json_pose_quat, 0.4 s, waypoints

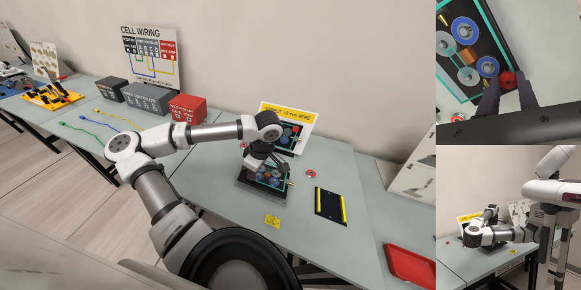R 565 -12 92, 0 1 -100, -93 37 0, 25. Base. Camera 247 24 553, 66 20 -72, 29 -96 0
{"arm": {"position": [0.565, -0.012, 0.092], "rotation": [0.001, -0.561, 0.828, 0.002], "gripper": 0.025}, "base": [0.000, 0.000, 0.000]}

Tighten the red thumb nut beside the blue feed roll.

{"arm": {"position": [0.565, -0.013, 0.091], "rotation": [0.000, -0.126, 0.992, 0.001], "gripper": 0.000}}
